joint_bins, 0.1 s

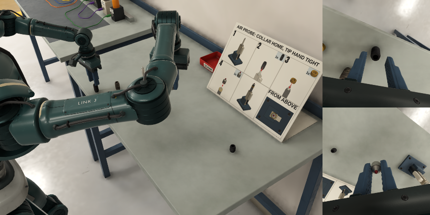R joints 98 42 -88 85 -84 97 -171, 519 -230 258, 0 0 -100, -57 82 0, 18. L joints 80 48 -99 90 83 -74 43, 493 261 60, 0 0 -100, 0 100 0, 36. Torso joints 466. Base. Camera -33 -880 850, 48 62 -62, 75 -66 -7

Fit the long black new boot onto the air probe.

128 128 128 128 128 128 128 0 126 127 128 126 127 130 128 84 128 128 128 128
